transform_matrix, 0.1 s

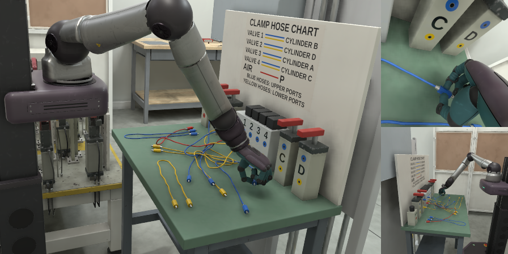R 518 -301 882, 0 0 -100, 76 -65 0, 0, tips 18 36 105, 18 58 108, 7 43 66, -9 40 58, -21 40 53. Base. Camera -162 -1027 1393, 49 81 -33, 86 -50 7
matrix: 0.647 0.762 0.001 0.518 0.762 -0.647 -0.003 -0.301 -0.002 0.003 -1.000 0.882; gripper: 0.000; thumb: 0.018 0.036 0.105; index: 0.018 0.058 0.108; middle: 0.007 0.043 0.066; ring: -0.009 0.040 0.058; little: -0.021 0.040 0.053
base: 0.000 0.000 0.000

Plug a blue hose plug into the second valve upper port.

matrix: 0.692 0.721 0.000 0.469 0.721 -0.692 -0.002 -0.284 -0.001 0.001 -1.000 0.888; thumb: 0.022 0.060 0.089; index: 0.025 0.033 0.089; middle: 0.007 0.043 0.064; ring: -0.010 0.040 0.058; little: -0.021 0.040 0.052
